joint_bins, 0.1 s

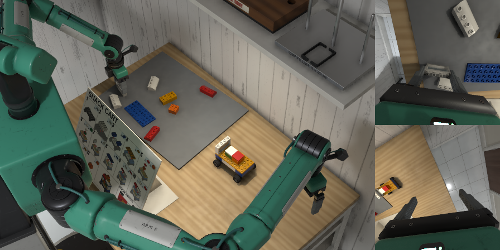R joints 97 55 -94 83 -86 92 -152, 655 -411 321, 0 0 -100, 0 -100 0, 110. L joints 78 81 -116 111 73 -57 40, 405 480 45, -1 0 -100, 7 -100 0, 63. Torso joints 729. Base. Camera 116 -1002 1580, 22 59 -78, 90 -42 -6

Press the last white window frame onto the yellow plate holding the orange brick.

128 128 128 128 128 128 128 255 136 127 122 130 128 126 129 123 127 128 128 128
